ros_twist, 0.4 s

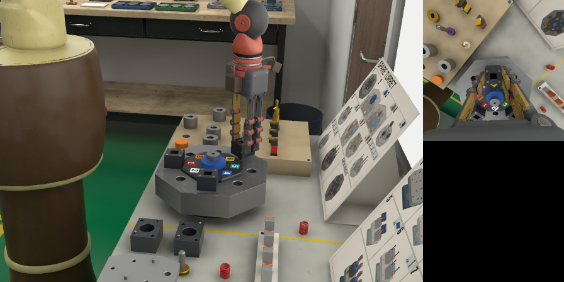R 488 -374 82, 0 0 -100, 38 -93 0, 39. Base. Camera 119 -1421 572, 25 88 -41, 96 -26 2

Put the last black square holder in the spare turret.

twist: {linear: {x: -0.001, y: 0.000, z: -0.029}, angular: {x: -0.01, y: 0.00, z: 0.00}}
gripper: {position: 0.054}
cmd_vel: {linear: {x: 0.000, y: 0.000}, angular: {z: 0.000}}
